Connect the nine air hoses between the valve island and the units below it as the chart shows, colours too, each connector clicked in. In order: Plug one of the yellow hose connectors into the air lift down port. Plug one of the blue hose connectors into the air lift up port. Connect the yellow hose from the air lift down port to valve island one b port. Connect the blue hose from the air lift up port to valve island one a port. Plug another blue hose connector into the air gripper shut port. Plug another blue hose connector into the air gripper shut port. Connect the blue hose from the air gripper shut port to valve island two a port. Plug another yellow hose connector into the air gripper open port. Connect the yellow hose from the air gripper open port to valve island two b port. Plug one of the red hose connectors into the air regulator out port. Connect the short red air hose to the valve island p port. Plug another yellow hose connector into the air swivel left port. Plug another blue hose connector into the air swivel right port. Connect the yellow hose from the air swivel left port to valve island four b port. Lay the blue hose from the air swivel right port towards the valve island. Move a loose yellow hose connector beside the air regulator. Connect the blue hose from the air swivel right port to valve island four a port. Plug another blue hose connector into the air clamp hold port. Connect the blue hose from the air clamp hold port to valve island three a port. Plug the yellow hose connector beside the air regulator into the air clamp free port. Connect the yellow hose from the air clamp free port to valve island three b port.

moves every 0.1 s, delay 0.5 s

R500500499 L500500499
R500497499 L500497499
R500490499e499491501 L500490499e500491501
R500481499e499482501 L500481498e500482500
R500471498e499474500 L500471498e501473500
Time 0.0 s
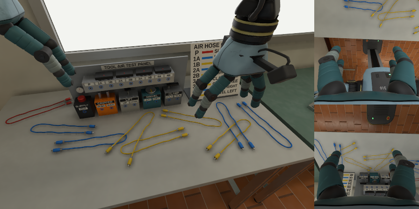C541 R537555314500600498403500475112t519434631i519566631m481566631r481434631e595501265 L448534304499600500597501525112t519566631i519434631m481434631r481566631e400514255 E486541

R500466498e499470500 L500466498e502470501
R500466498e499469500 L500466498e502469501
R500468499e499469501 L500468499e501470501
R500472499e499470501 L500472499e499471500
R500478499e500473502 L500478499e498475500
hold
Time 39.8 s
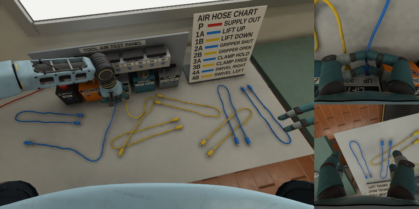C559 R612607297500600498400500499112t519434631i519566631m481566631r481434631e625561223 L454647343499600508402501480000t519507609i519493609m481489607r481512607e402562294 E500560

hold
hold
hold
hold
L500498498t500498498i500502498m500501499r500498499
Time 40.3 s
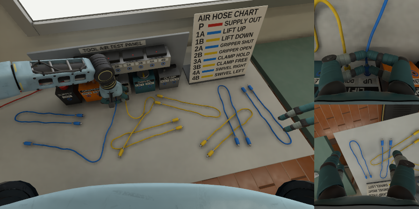C559 R612607296500600498400500499112t519434631i519566631m481566631r481434631e625561222 L454647341499600508402501480000t519507610i519493609m481489608r481512608e401562292 E500560

L500496497t500505499i500496499m500496500r500503500
L501488493500497500500t500513499i500488500m500491501r500508501
L503481488499492500500t500514499i500486500m500489501r500510501
L504477482499482499500t500511500
L506478476499473499500m500495501
L508483472498465499500
L509489470498461499500e496498497
L509494468498459499500e498500498
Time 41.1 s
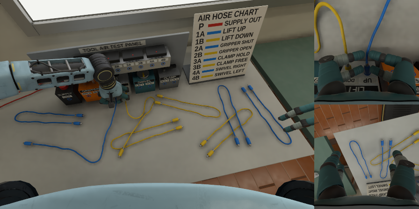C559 R612607296500600498400500499112t519434631i519566631m481566631r481434631e625561222 L455645340499600508402501479011t519514609i519487609m481485608r481516608e401561292 E500560

L509497468498458499500e498501498
L508499467499457499500
L507499467499457499500
L506500467499457499500
L506501467499457498500
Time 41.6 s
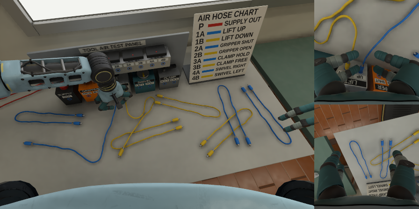C559 R612607296500600498400500499112t519434631i519566631m481566631r481434631e625561222 L458638331498600506417502444028t519522609i519478609m481478609r481522609e398559290 E500560

L506502467499457498500
L506503467500458498500e497506495
L507503467500458498500
L507504468500457499500
L507504469500457498500
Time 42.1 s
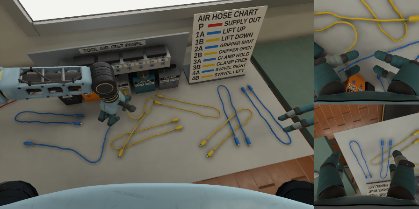C559 R612607296500600498400500499112t519434631i519566631m481566631r481434631e625561222 L461638318497600503460501408028t519522609i519478609m481478609r481522609e396561289 E500560

L506505470500457498500
L505505472500457498500
L505505474500457498500
L504506476500457499500
L504507479501458499500e499511495
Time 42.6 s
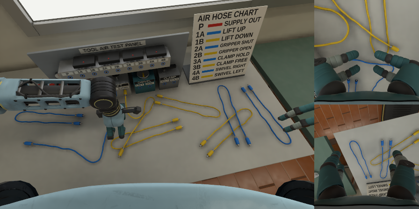C559 R612607296500600498400500499112t519434631i519566631m481566631r481434631e625561222 L464639306498600502515502401028t519522609i519478609m481478609r481522609e394563287 E500560

L503508481501460499500e500510495
L502510484501464499500
L501514487501471499500
L500516491501478499500
L500513495
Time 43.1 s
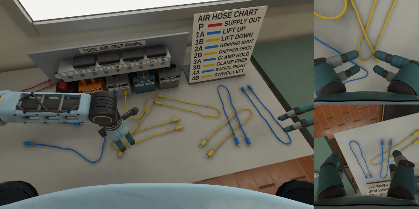C559 R612607296500600498400500499112t519434631i519566631m481566631r481434631e625561222 L467641297499600501566501425028t519522609i519478609m481478609r481522609e393569284 E500560

hold
L499503498500497500500
L499501499
hold
hold
